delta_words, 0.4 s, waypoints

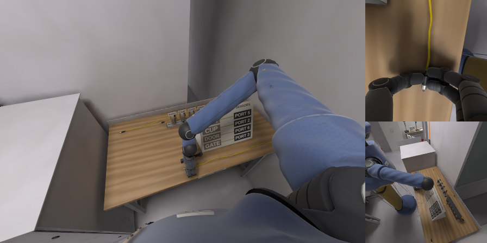R 36 840 334, 0 100 0, 30 0 -95, 4, tips 0 -15 158, 15 11 159, -15 12 160. Base. Head -15 48. Camera 842, 0 75 66, 100 0 0

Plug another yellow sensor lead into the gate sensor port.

R left 1 up 35 near 1 close 4t500508496i500494497m500493497 B500500500
